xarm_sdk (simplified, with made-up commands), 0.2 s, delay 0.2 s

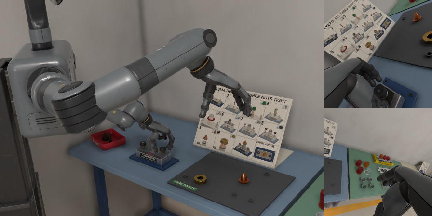R 543 -269 439, 0 0 -100, 100 0 0, 96, tips 17 -13 122, 29 106 123, 6 107 125, -18 107 121. L 440 292 69, 0 1 -100, -98 -18 0, 42, tips 17 -18 124, 26 -76 124, 6 -76 125, -13 -40 66. Camera 230 -1270 853, 13 93 -35, 98 -16 -7
right.set_servo_cartesian([543.0, -269.3, 439.4, -180.0, 0.0, 90.0])
right.set_gripper_position(850)
right.move_thumb(16.8, -12.7, 121.9)
right.move_index(29.1, 106.0, 123.5)
right.move_middle(5.6, 107.0, 124.6)
right.move_ring(-18.0, 106.8, 121.1)
left.set_servo_cartesian([439.9, 292.0, 69.1, -179.9, 0.3, -79.7])
left.set_gripper_position(373)
left.move_thumb(16.8, -17.8, 123.5)
left.move_index(26.2, -76.3, 124.3)
left.move_middle(5.6, -76.4, 124.7)
left.move_ring(-13.1, -40.4, 65.8)

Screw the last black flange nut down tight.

right.set_servo_cartesian([542.9, -269.4, 439.4, -180.0, 0.0, 90.1])
left.set_servo_cartesian([450.0, 305.7, 72.2, -179.9, 0.4, -72.4])
left.set_gripper_position(370)
left.move_thumb(16.7, -17.9, 123.5)
left.move_index(26.5, -77.2, 124.3)
left.move_ring(-13.2, -40.3, 66.6)
